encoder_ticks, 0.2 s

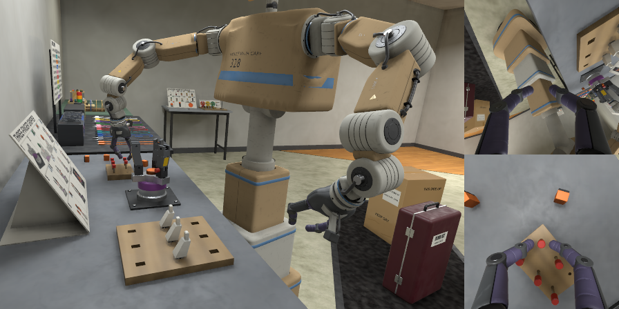R joints 78 40 -125 65 -61 7 -4, 341 -464 62, -21 -13 -97, -54 84 0, 24, tips 0 -21 146, 0 20 147. L joints 73 59 -124 61 -48 57 -129, 271 418 116, -19 -67 -72, 74 -58 34, 26, tips 0 21 146, 0 -21 147. Torso joints 664. Base. Camera 816 793 422, -63 -74 -24, -77 63 8
2930,2506,625,2789,1359,2126,2008,24,0,-21,146,0,20,147,2876,2725,635,2742,1498,2696,580,26,0,21,146,0,-21,147,664,0,0,2048

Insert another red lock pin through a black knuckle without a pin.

2919,2505,638,2778,1357,2121,2000,24,0,-21,146,0,20,147,2877,2724,635,2741,1498,2696,580,25,0,21,146,0,-21,147,665,0,0,2048
